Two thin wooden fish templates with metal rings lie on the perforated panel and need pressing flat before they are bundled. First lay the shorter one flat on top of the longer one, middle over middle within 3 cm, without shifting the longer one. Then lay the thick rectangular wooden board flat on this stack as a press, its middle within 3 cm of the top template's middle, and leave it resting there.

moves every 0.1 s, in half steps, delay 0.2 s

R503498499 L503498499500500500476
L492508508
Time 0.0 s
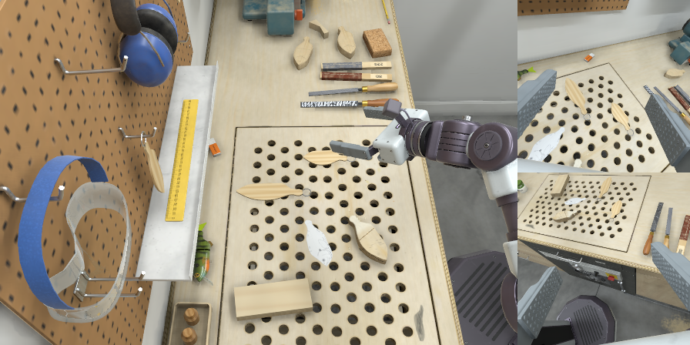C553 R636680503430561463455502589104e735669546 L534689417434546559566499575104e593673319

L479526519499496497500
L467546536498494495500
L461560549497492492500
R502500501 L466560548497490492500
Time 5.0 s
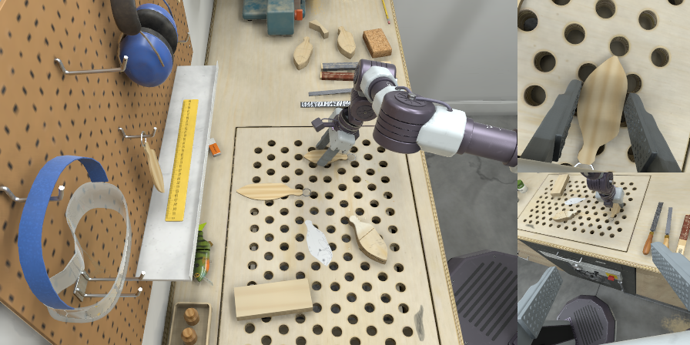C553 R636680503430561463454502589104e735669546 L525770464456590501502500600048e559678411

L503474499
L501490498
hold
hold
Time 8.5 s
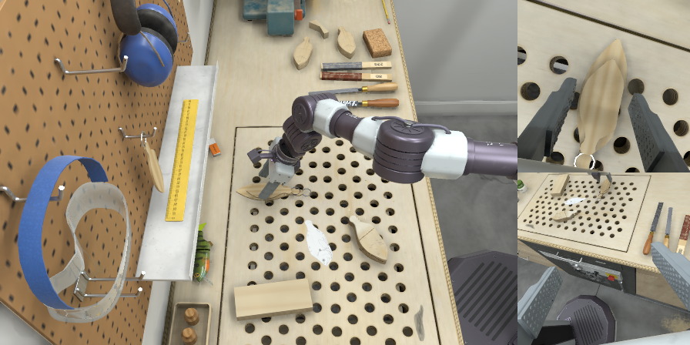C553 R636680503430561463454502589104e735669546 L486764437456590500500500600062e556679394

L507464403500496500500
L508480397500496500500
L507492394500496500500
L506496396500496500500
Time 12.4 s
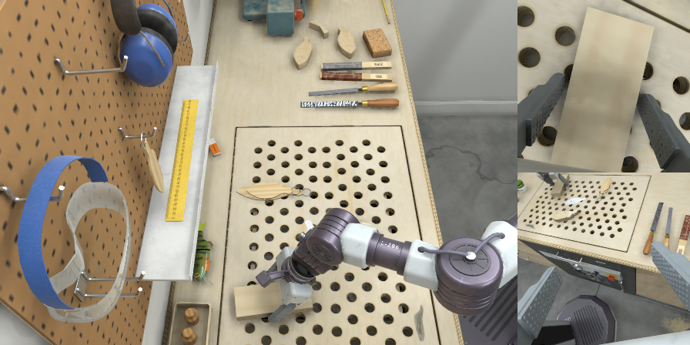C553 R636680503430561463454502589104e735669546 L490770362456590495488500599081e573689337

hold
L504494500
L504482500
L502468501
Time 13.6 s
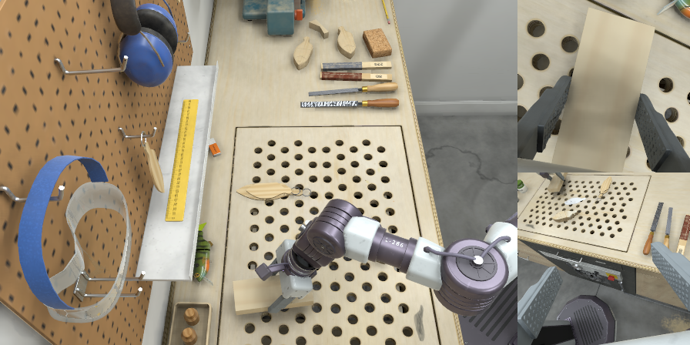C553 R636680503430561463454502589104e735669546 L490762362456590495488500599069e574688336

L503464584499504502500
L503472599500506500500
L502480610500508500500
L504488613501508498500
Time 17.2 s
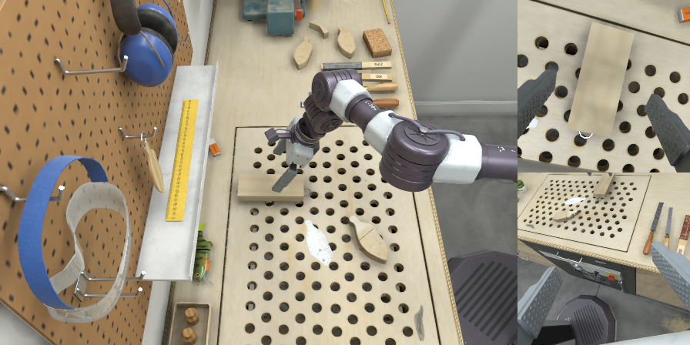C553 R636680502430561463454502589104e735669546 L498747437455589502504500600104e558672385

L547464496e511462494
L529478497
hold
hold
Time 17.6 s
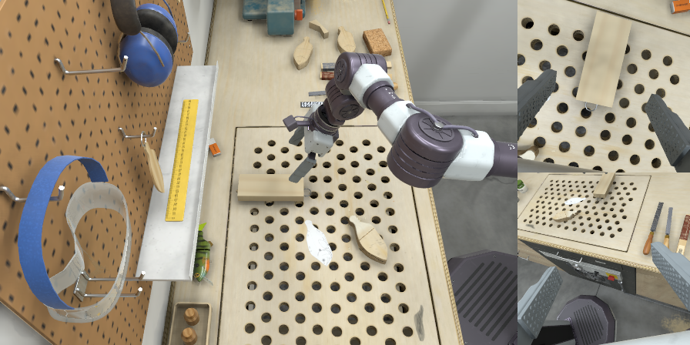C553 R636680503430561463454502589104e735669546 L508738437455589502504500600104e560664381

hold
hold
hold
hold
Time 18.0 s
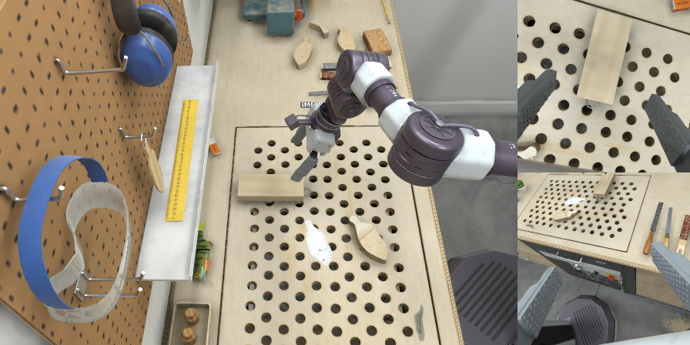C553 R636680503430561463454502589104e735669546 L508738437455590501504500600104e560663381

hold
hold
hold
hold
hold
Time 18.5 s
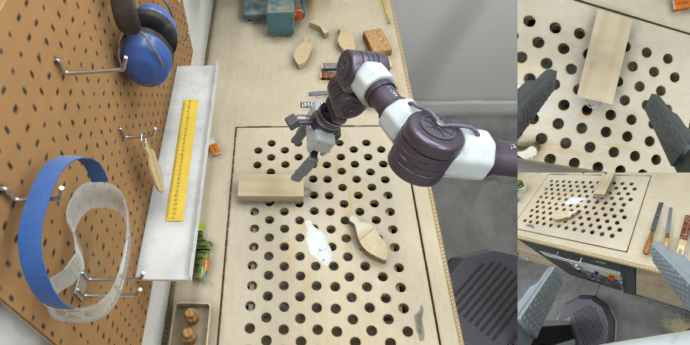C553 R636680503430561463454502589104e735669546 L508738437455590501504500600104e560663381

hold
hold
hold
hold
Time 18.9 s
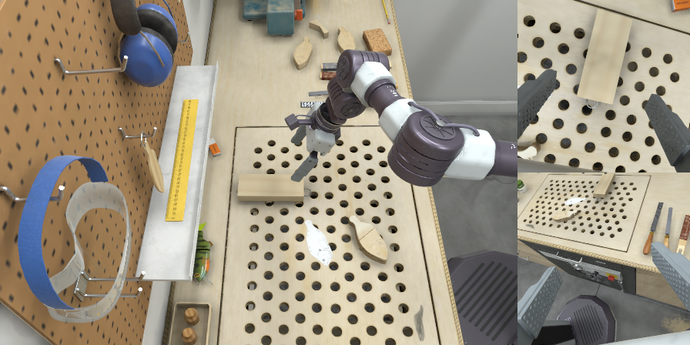C553 R636680503430561463454502589104e735669546 L508738437455590501504500600104e560663381

done
